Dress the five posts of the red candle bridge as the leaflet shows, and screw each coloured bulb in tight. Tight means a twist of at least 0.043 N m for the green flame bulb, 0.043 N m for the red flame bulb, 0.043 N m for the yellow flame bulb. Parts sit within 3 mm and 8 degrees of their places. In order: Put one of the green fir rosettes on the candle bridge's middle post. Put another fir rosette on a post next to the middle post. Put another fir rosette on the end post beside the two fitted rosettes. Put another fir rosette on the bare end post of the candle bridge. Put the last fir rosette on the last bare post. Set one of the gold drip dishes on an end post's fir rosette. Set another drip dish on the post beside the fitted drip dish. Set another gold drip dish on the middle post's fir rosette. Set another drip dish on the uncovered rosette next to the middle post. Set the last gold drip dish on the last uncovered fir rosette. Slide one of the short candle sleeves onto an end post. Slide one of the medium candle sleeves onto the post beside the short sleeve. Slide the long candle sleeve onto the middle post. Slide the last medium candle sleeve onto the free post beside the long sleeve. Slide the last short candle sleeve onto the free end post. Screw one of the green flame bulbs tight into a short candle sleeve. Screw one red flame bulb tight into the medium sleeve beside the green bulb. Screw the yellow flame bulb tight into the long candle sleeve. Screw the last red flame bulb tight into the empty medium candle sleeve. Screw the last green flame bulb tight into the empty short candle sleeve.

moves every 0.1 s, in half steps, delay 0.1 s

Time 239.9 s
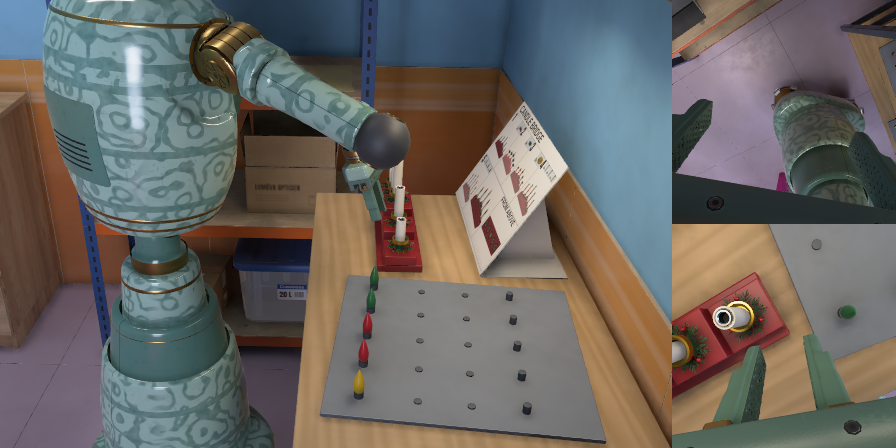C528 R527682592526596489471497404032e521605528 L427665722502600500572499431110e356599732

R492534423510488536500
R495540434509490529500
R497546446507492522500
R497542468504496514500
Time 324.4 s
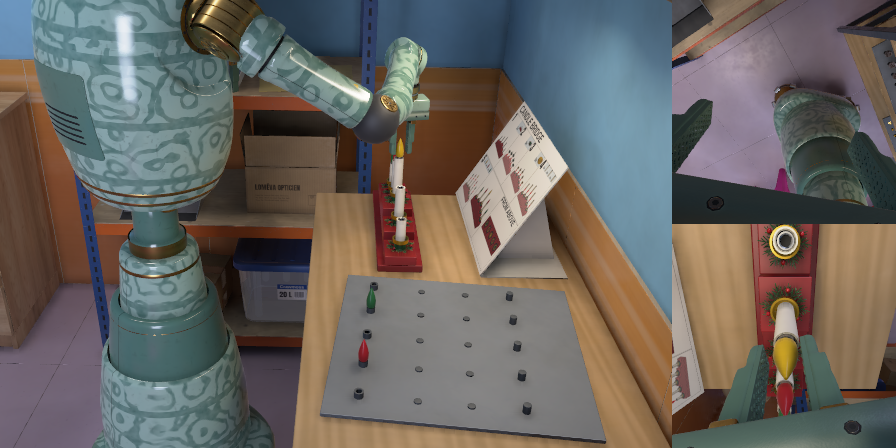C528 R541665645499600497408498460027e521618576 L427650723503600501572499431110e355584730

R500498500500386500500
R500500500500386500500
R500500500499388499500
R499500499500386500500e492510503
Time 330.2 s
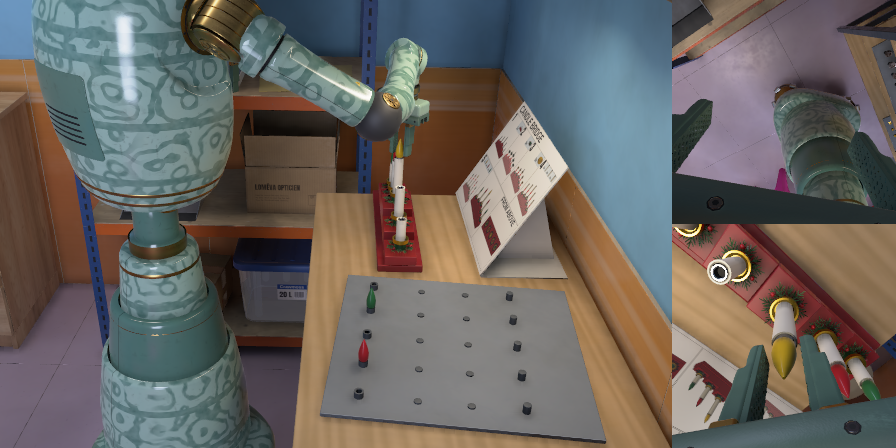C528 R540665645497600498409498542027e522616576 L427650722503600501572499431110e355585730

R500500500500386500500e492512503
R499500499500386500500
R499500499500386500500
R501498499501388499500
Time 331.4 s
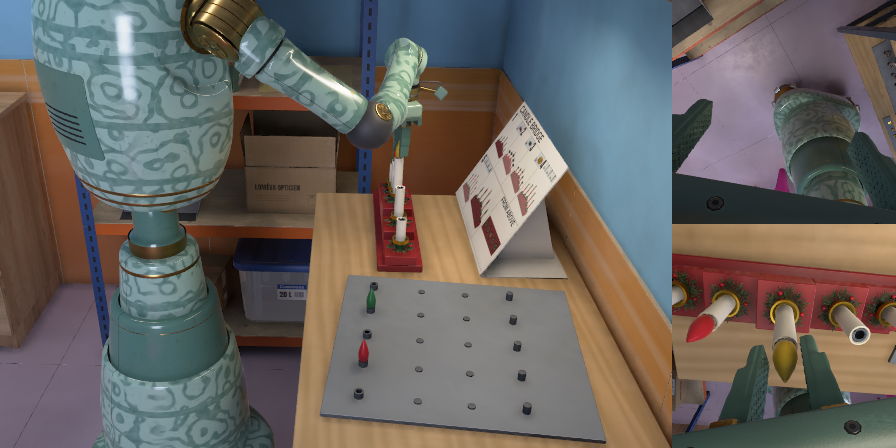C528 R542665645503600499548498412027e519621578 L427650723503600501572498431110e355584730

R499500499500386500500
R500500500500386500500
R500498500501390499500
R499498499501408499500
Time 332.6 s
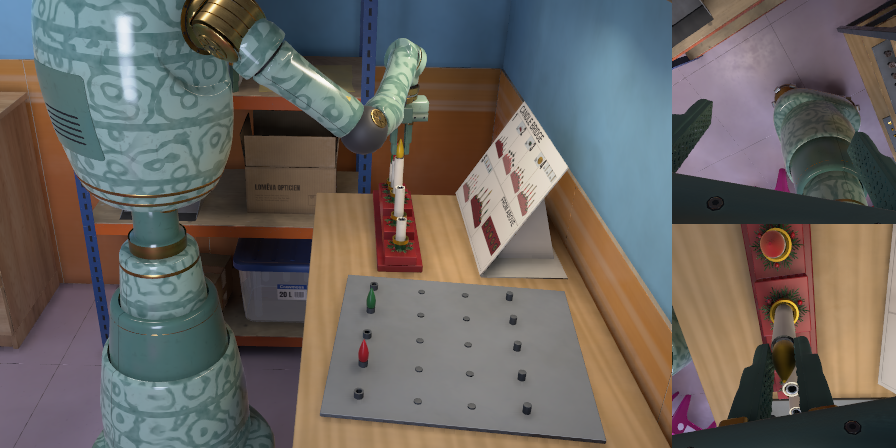C528 R541665646502600503600498508018e516624579 L426650722503600501572498431110e355584730

hold
R501500499500500500494
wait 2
R501500499500548500500
R501500499500594500500
R500500500500612500500e504494498
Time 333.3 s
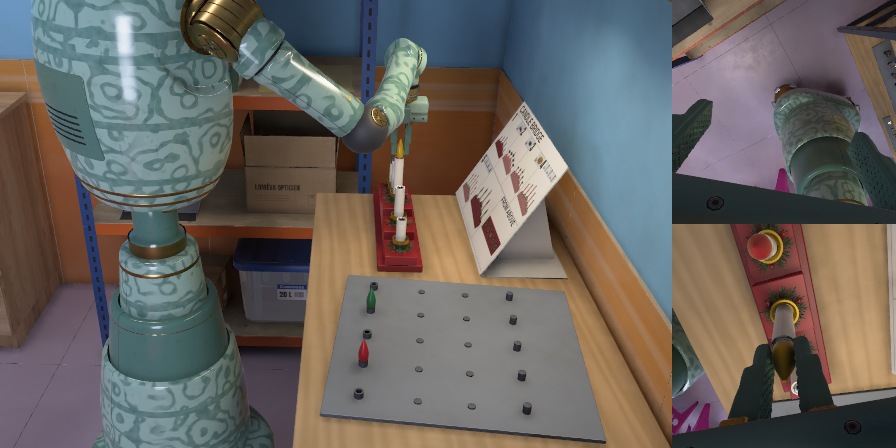C528 R541665646502600503599498486018e517623579 L426650723503600501572498431110e355585730

R500500500500614500500
R500500500500614500500
R500500500500614500500
R500500500500614500500e504496498
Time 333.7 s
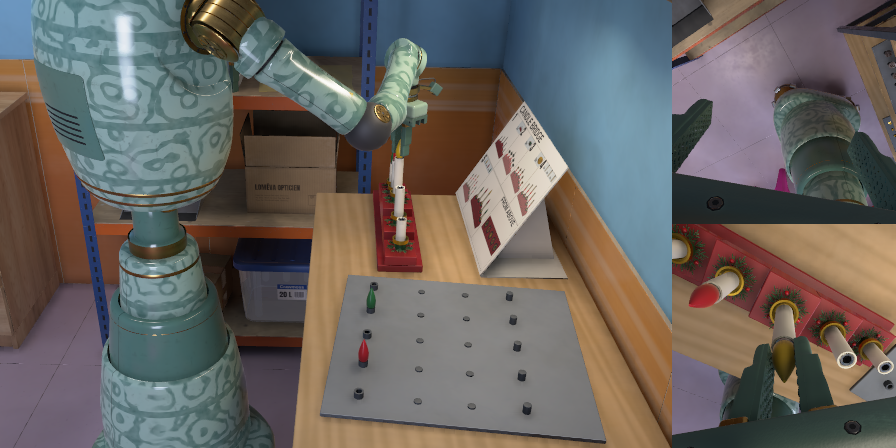C528 R542665645504600499547498412018e519621578 L427650722503600501572499431110e355584730

R500500500500612500500
R500500500500612500500
R499500501500614500500e504494498
R499500501500614500500
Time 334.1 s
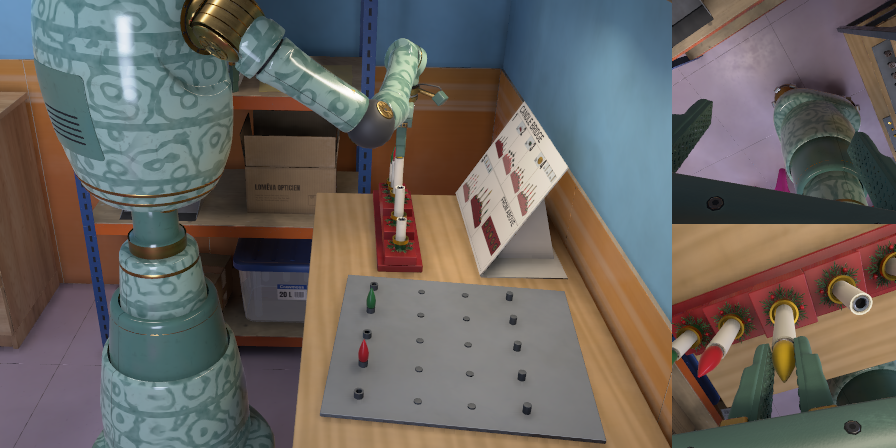C528 R541665644502600497466497406018e520620577 L427650722503600501572499431110e355584730

R499500501500614500500
R500500503500614500500e504494498
R500500503500614500500
R500500503501612499500
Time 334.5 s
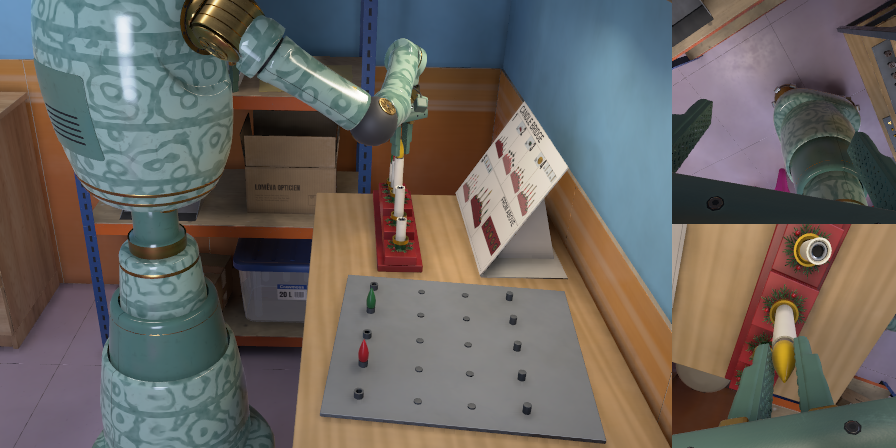C528 R541665644499600496407497462018e521618577 L426650722503600501572499431110e355584730

R500500503501614499500
R500500503500614500500e503496500
R502500504500614500500
R502500504501614499500
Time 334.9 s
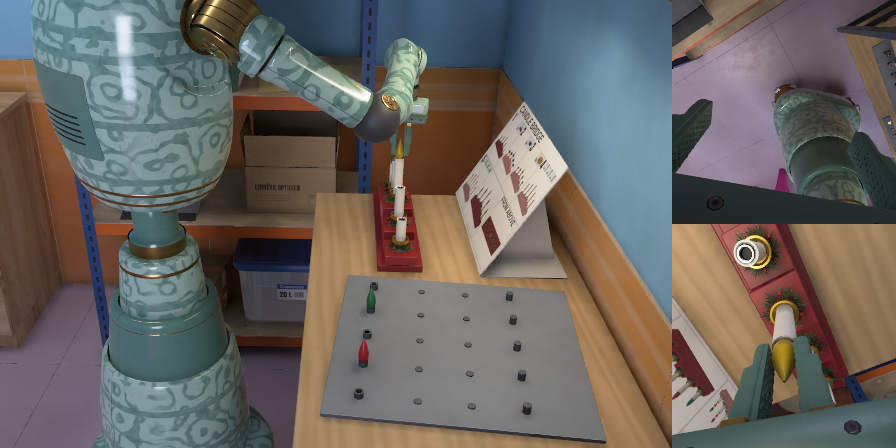C528 R540665645496600498410498543018e522617576 L426650722503600501572499431110e355585730

R502500504501614499500
R502500504501614499500e503496497
R501498501503612500500
R497498500501594501500
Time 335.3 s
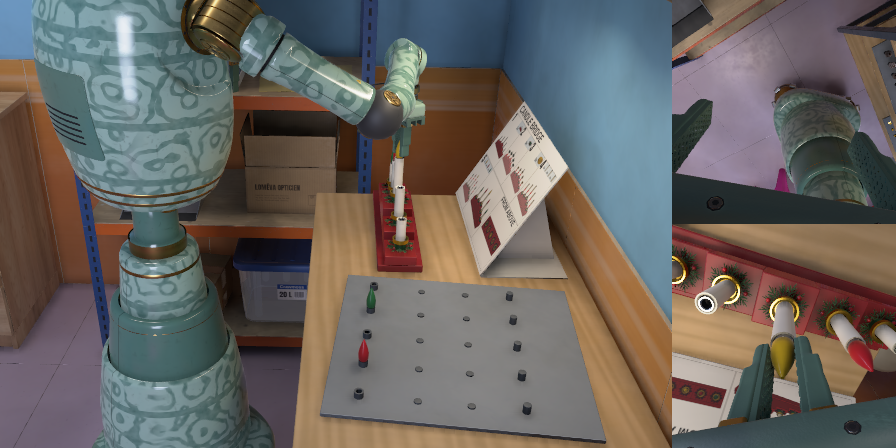C528 R541665646497600500462499592019e523615576 L427650723503600501572499431110e355585730

R497498500501572501500
R497498500500542500500
hold
R499498501
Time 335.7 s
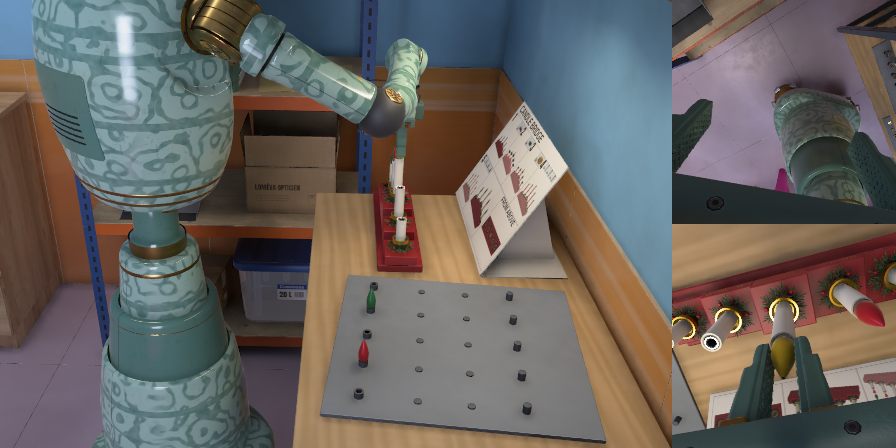C528 R541665646498600502505498600018e524614575 L427650723503600501572499431110e355585730

hold
R499498501501500501514
hold
hold
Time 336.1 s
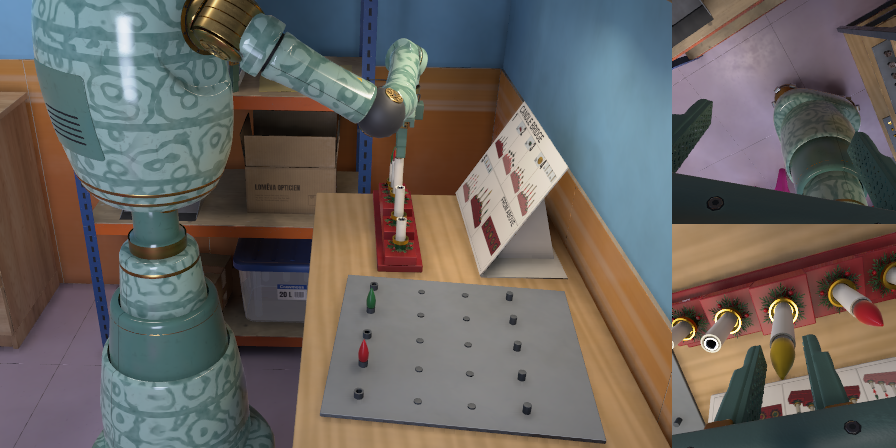C528 R541665646497600502505498600032e524614575 L427650723503600501572499431110e355585730

hold
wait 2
R499478499
R499452499
R500426494
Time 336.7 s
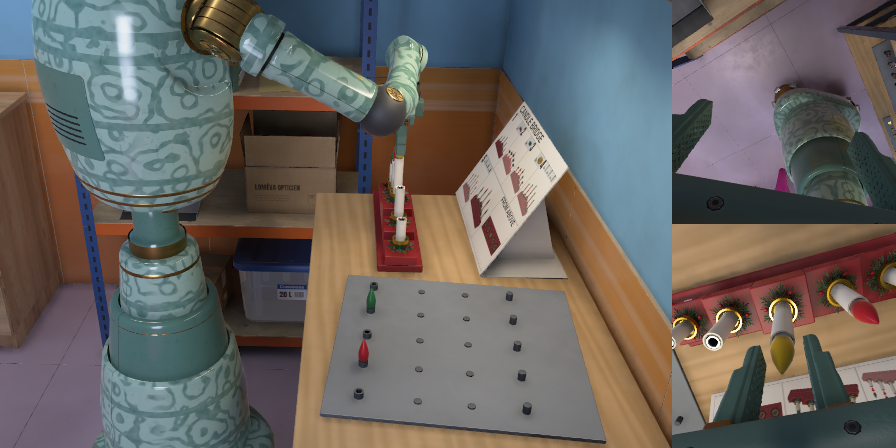C528 R541660646497600503505497600032e525612575 L427650723503600501572499431110e355585730

R496418483500498500500e520460486
R489452447500492500500e513476450
R482494412500486500500e502492411
R480520391499484501500e491498393
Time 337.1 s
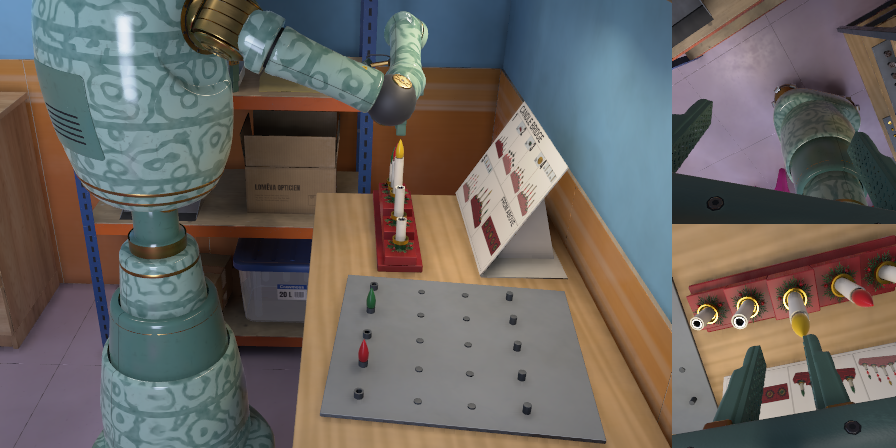C528 R539650639498600503501497600032e528606570 L427650723503600501572498431110e355584730

R480528388499482501500
R480532391499482501500
R480534391499484501500
R481534389499484501500
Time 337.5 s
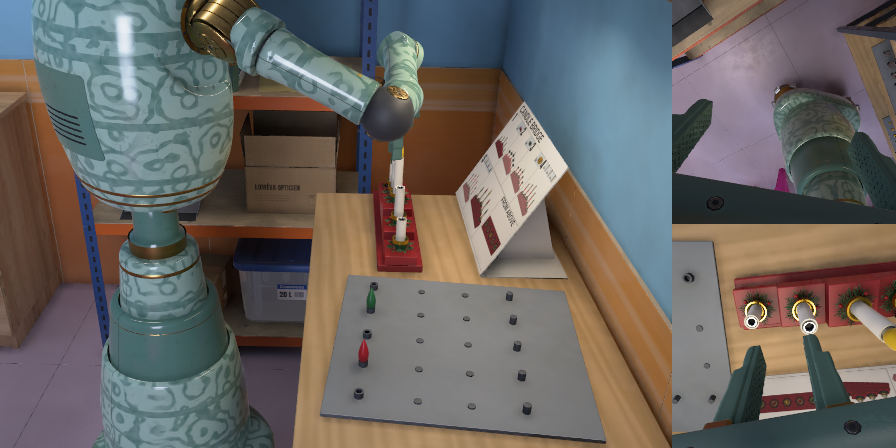C528 R534657613497600502487497599032e523602541 L427650723503600501572498431110e355585730

R481532389499484501500
R483532390500484500500
R483532393500482500500
R483532396499482501500
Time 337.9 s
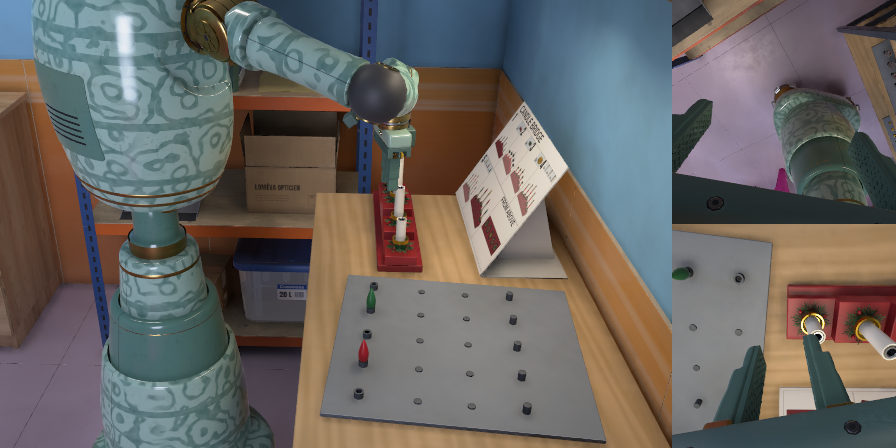C528 R530664590497600502475497597032e518582523 L427650722503600501572498431110e355585730

R482532395499484501500
R483532393500484500500
R482532395500484500500
R482532395500484500500
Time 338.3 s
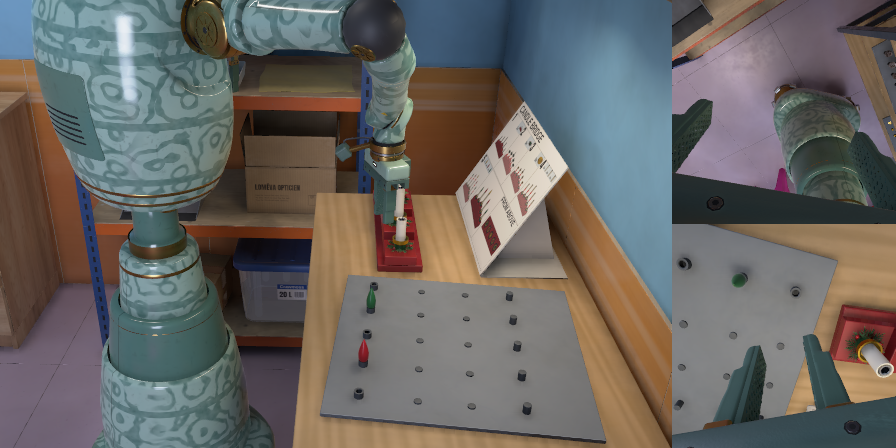C528 R526671567497600501463498593032e516559521 L427650723503600501572498431110e355585730

R482532395501484501500
R482532395501484501500
R483532393500486500500
R483534393500486500500
